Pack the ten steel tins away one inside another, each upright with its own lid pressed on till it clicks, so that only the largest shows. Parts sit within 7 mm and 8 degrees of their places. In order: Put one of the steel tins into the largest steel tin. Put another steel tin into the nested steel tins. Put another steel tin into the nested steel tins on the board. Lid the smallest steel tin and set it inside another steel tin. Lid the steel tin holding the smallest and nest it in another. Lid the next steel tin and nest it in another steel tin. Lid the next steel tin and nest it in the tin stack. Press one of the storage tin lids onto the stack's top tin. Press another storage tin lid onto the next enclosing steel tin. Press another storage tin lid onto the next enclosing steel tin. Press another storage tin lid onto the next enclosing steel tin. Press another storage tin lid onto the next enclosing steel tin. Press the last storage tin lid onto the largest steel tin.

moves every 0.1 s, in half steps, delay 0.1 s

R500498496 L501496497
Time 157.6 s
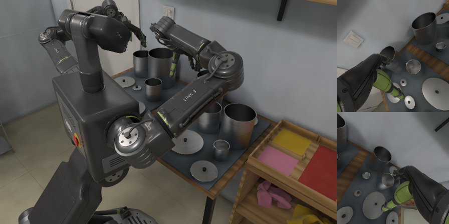C537 R519622484500600500582500558096t515488623i521606624m504606625r487607622l472604602e543583407 L462627556500600500419500442096t515512623i521394624m504394625r487393622l472396602e375608524

hold
Li501500500r500511501l500502501
R499498498 Li502500500m501500500r500542494l502524507
L498498496i502500500m502500500r502563467l506554496
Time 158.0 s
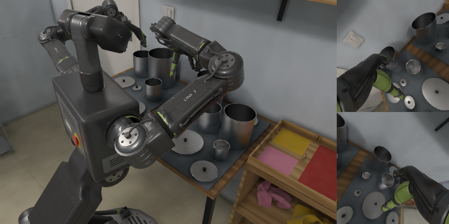C537 R519622484500600500582500558096t515488623i521606624m504606625r487607622l472604602e543583407 L462627556500600500419500442096t515512623i522395624m504394625r487401622l472398603e375608524

Lr503550448l507561468
Lr502523457l505538455
Ll501511465
Ll500500486
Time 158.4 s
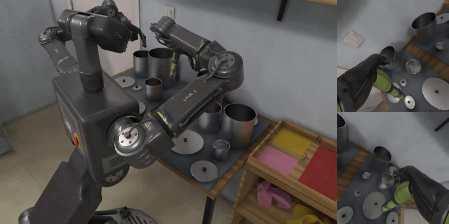C537 R519622484500600500582500558096t515488623i521606624m504606625r487607622l472604602e543583407 L462627556500600500419500442096t515512623i523394624m506394625r490461571l479462566e375609524

Lt500499500i501501500m500501500r500499495l500499494
R505498484 L512498498t500490501i500508501m500510500
R517498464 L532502497i500508501
R531498441500502500500 L554506495t500493501i500507501m500505500
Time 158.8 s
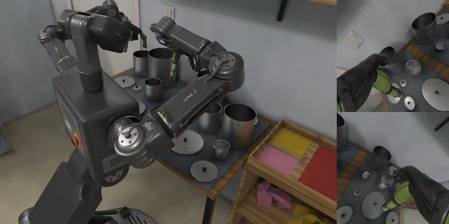C537 R520622483500600500581500558096t515488623i521606624m504606625r487607622l472604602e544583406 L463628557500600500418500442091t515506624i523400625m506400625r490460566l478461560e375607523

R542500424500504500500 L573508494t500496501m500501500
R552500413500506500500 L588512495t500499500i500501500m500501500
R557500405500506500500 L594516494
R558500403500506500500 L596518491t500501500
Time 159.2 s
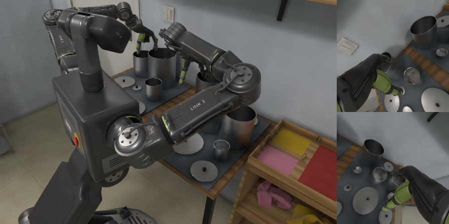C537 R530623466500600500583500555096t515488623i521606624m504606625r487607622l472604602e551585392 L480631556499600500418499442082t515501625i524404626m506403625r490460566l478461560e384588523

R556502404500508500500 L598518485501502497500t500501500
R556504404500508500500 L597522479501508497500
R555504402498508501500 L596524477501512497500
R552506399498508501500 L597524479501514497500
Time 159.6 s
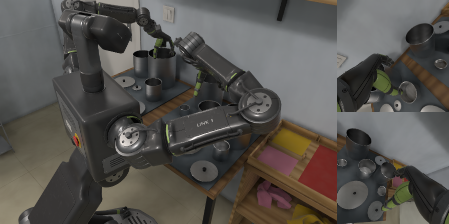C537 R542624446500600501586500551096t515488623i521606624m504606625r487607622l472604602e557590370 L501636553499600499416499445083t515502625i523404625m506404625r490460566l478461560e404577524

R543508397500508500500 L598524481501514497500
R543510395500510500500 L591522480501512497500e585518512
R545508391498510501500 L580520481502512499500e573524512
R544508394498510501500 L562516486502508499500
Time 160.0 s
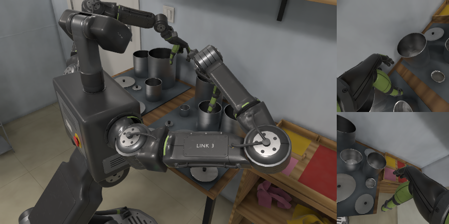C537 R553626424500600501589500545096t515488623i521606624m504606625r487607622l472604602e556598346 L521642549499600499411499454083t515502625i523404625m506404625r490460566l478461560e424577526

R542510398499508498500 L548510489501504497500
R541510400499508498500 L528504492501502497500
R541506400500508500500 L509500495
R538508404500508500500 L500498500
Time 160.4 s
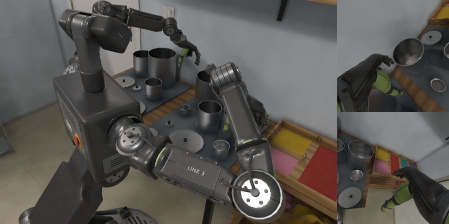C537 R564628400500600501592500538096t515488623i521606624m504606625r487607622l472604602e543611319 L531644547500600500410500457083t515502625i523404625m506404625r490460566l478461560e434580526

R532510409497508499500
R523510423497506499500
R513510437500504500500
R503516440500504500500
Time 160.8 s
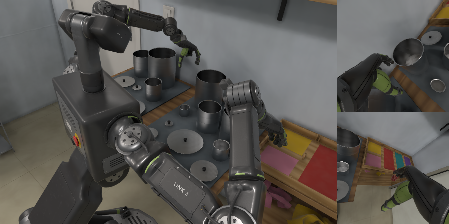C537 R569631384500600500594500535096t515488623i521606624m504606625r487607622l472604602e534616309 L531644547500600500410500457083t515502625i523404625m506404625r490460566l478461560e434580526

R497526434500504500500e439534460
R493530434499504498500e437540465
R491524444
R493514465500502500500
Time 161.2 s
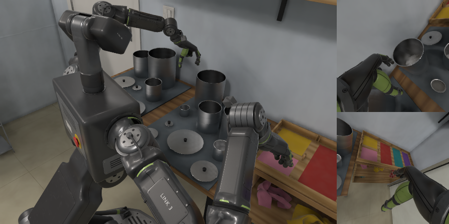C537 R569636370500600500595500532096t515488623i521606624m504606625r487607622l472604602e522624301 L531644547500600500410500457083t515502625i523404625m506404625r490460566l478461560e434580526

R496508484
hold
hold
hold
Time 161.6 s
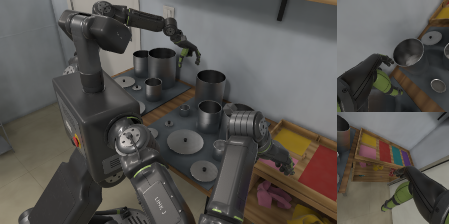C537 R569638367500600500595500531096t515488623i521606624m504606625r487607622l472604602e517626298 L531644547500600500410500457083t515502625i523404625m506404625r490460566l478461560e434580526

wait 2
R496494500 L496496500
L496494500
L496496500
hold
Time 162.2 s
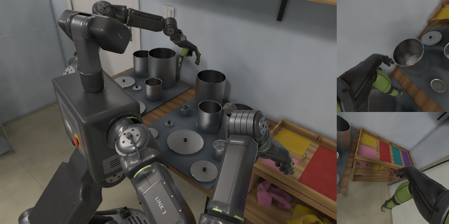C537 R569638367500600500595500531096t515488623i521606624m504606625r487607622l472604602e517626299 L530644547500600500410500457083t515502625i523404625m506404625r490460566l478461560e434580526

hold
B500501498
B501507487
B504517471
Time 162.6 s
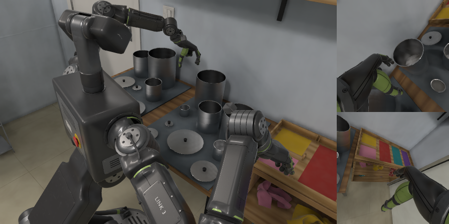C537 R568638367500600500595500531096t515488623i521606624m504606625r487607622l472604602e517626299 L531644546500600500410500457083t515502625i523404625m506404625r490460566l478461560e434580526

B506525457
B506526455
B505520464
B502510482
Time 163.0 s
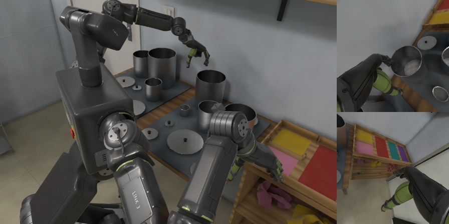C537 R558637363500600500598500520096t515488623i521606624m504606625r487607622l472604602e502626300 L542644546500600500405500468083t515502625i523404625m506404625r490460566l478461560e443580535

hold
hold
hold
hold
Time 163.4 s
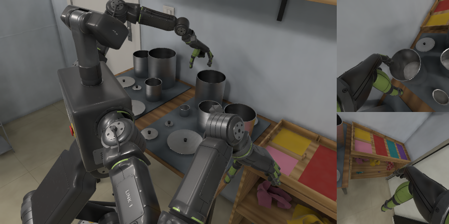C537 R558638360499600501598500518096t515488623i521606624m504606625r487607622l472604602e497626300 L545643543500600501405500470083t515502625i523404625m506404625r490460566l478461560e447580537

hold
hold
hold
hold
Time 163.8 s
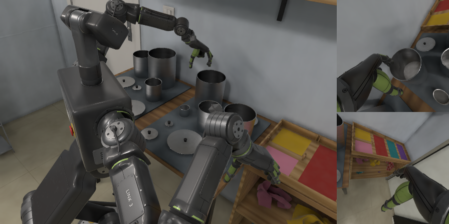C537 R557637361500600500598500518096t515488623i521606624m504606625r487607622l472604602e497626300 L544644544500600500405500470083t515502625i523404625m506404625r490460566l478461560e446580537

hold
Le497514510
Le495532521
Le494542526
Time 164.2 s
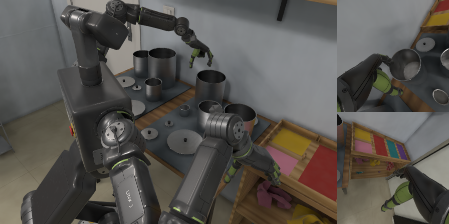C537 R557638361500600500598500518096t515488623i521606624m504606625r487607622l472604602e497626300 L545644544500600500405500470083t515502625i523404625m506404625r490460566l478461560e446581538

Le495542523
Le498542521
Le498542518
Le500542517
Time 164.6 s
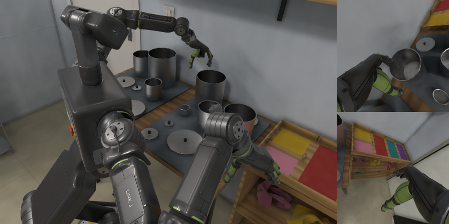C537 R557638361500600500598500518096t515488623i521606624m504606625r487607622l472604602e497626300 L545644544500600500405500470083t515502625i523404625m506404625r490460566l478461560e445590543

Le502544516
hold
Le501516504
hold
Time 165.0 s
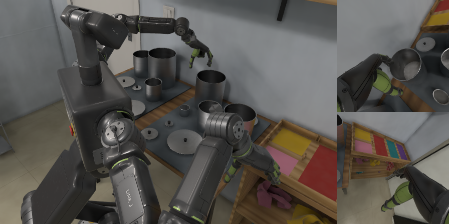C537 R557638361500600500598500518096t515488623i521606624m504606625r487607622l472604602e497626300 L545644544500600500405500470083t515502625i523404625m506404625r490460566l478461560e445598546

hold
hold
L494498502
L478494503e480488502
L457488506e459480505
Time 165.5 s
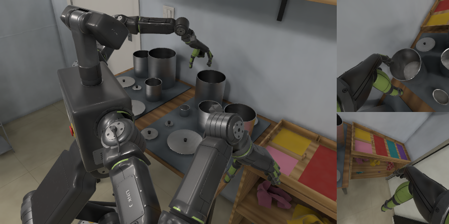C537 R557638361500600500598500518096t515488623i521606624m504606625r487607622l472604602e497626300 L544644544500600500405500470083t515502625i523404625m506404625r490460566l478461560e445599546

L439482507e443476506
L427482508e430476505
L415480509e420484505
L405480511
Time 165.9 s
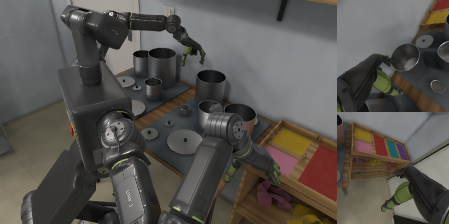C537 R557638361500600500598500518096t515488623i521606624m504606625r487607622l472604602e497626300 L533641545500600500405500470083t515502625i523404625m506404625r490460566l478461560e433594547

L399480513
L399480513498500501500
L402480513
L402482513
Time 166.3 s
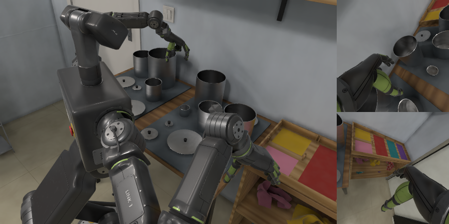C537 R557638361500600500598500518096t515488623i521606624m504606625r487607622l472604602e497626300 L510636548501600500405501470083t515502624i523404625m506404625r490460566l478461560e409600549

L400486512
L401488509
L410490508
L421490507
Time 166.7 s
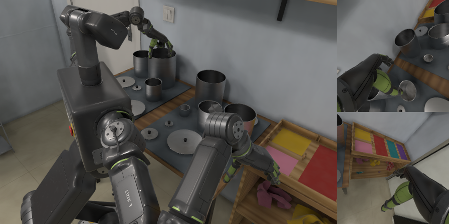C537 R557637361500600500598500518096t515488623i521606624m504606625r487607622l472604602e497626300 L491634550501600500405501470083t515502624i523404625m506404625r490460566l478461560e396611547

L439492507
L456494507
L476496505
hold
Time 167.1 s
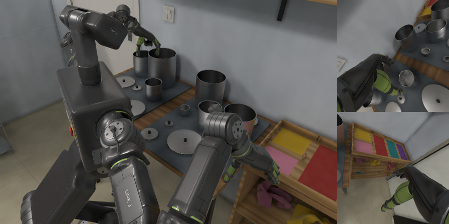C537 R557637361500600500598500518096t515488623i521606624m504606625r487607622l472604602e497626300 L477632551501600500405501470083t515502624i523404625m506404625r490460566l478461560e388623545

hold
hold
hold
hold
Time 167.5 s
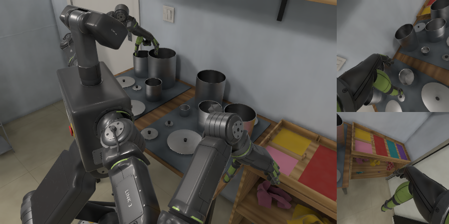C537 R557637361500600500598500518096t515488623i521606624m504606625r487607622l472604602e497626300 L477632551500600500405500470083t515502624i523404625m506404625r490460566l478461560e388622545

L502500503
L504500502
L503500500
hold
hold
